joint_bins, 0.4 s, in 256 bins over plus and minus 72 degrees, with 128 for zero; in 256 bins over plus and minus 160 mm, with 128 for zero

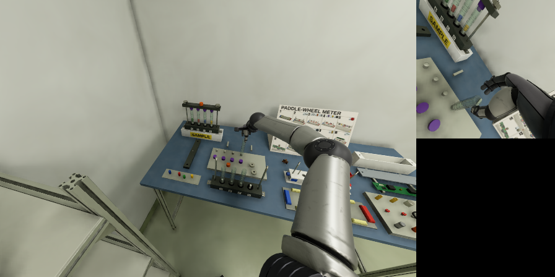R joints 120 59 38 65 -86 -41 36, 595 -470 1010, 0 0 -100, 89 -46 0, 36, tips 12 15 105, 20 64 105, 5 64 106, -8 34 55. Torso joints 825. Base. Head -24 40. Camera 129 -37 1508, 70 -31 -64, -41 -91 0

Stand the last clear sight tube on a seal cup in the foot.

125 128 126 128 127 132 130 59 128 133 128 128 123 128 128 121 128 128 128 128 128 128 128 128 128 128
